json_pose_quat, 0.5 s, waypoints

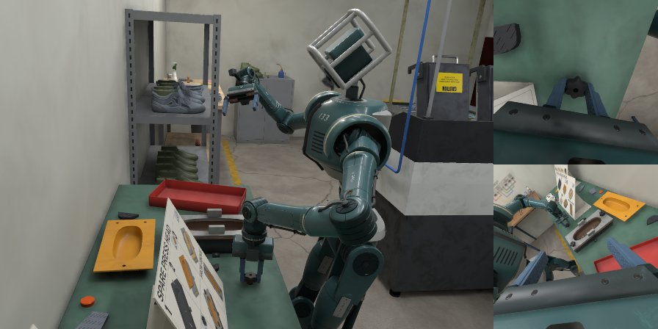R 384 -232 394, 9 85 -51, 93 -26 -25, 110. L 326 307 20, 1 0 -100, -100 6 -1, 36. Base. Camera 379 1345 697, -2 -95 -31, -100 0 6
{"right": {"position": [0.384, -0.232, 0.394], "rotation": [0.381, -0.727, -0.477, -0.314], "gripper": 0.110}, "left": {"position": [0.326, 0.307, 0.020], "rotation": [0.003, -0.686, 0.727, -0.006], "gripper": 0.036}, "base": [0.000, 0.000, 0.000]}

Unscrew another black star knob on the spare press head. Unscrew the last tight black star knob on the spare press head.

{"right": {"position": [0.385, -0.232, 0.394]}, "left": {"position": [0.327, 0.307, 0.018], "rotation": [0.001, -0.685, 0.728, -0.001], "gripper": 0.055}}
